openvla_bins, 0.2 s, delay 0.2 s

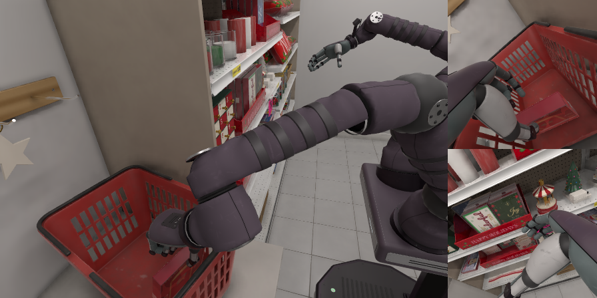R 446 -370 1113, -49 84 -24, -70 -21 68, 114, tips 15 -24 137, 21 109 141, 4 109 141, -13 110 136, -28 111 118. L -99 220 540, -12 79 60, 81 43 -40, 33, tips 15 -7 139, 15 -76 141, 7 -34 75, -9 -32 66, -23 -34 58. Camera 694, -8 -87 -49

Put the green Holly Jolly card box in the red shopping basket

128 128 128 128 128 128 255 128 128 128 128 128 128 128 128 128 128 128 128 128 128 128 125 100 113 139 120 142 71 128 128 128 128 128 128 128 127 129 128 128 128 128 129 129
